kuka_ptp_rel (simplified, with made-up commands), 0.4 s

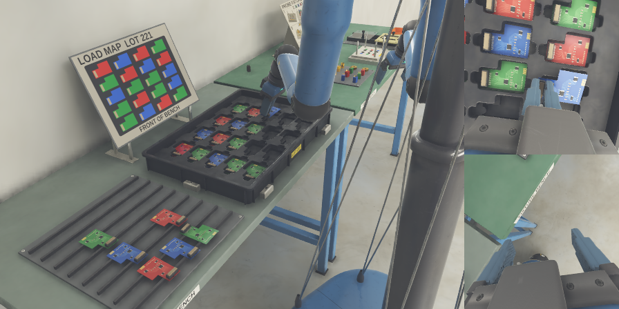R joints 51 -12 121 10 -86 -23, 341 -474 114, 39 -20 -90, -45 -89 0, 94. L joints -33 12 88 -16 -86 49, 520 0 74, 35 10 -93, 29 -96 1, 10. Torso joints 799. Base. Camera -524 932 729, 69 -51 -51, -62 -79 -4

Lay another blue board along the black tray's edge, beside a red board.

R: PTP_REL {A1 0.02, A2 0.10, A3 -0.15, A4 0.02, A5 0.01, A6 -0.02}
L: PTP_REL {A1 -0.92, A2 1.67, A3 -3.37, A4 -0.65, A5 1.12, A6 2.77}
L: GRIP(0.0)
